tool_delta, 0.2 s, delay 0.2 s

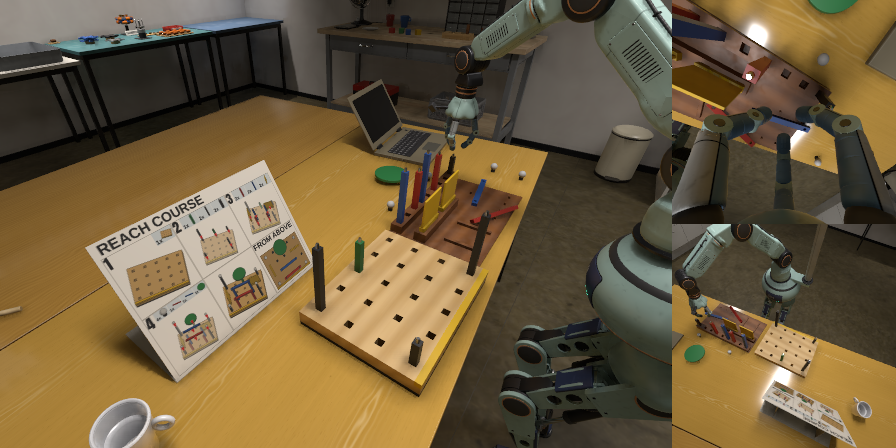R 378 470 1099, 0 100 0, 59 0 80, 32, tips 0 -24 146, 21 12 146, -21 12 146. Base. Camera 1373, -1 58 81, 100 1 0

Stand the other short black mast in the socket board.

R523573537499501500499t500500500i500500500m499501500 B500500500
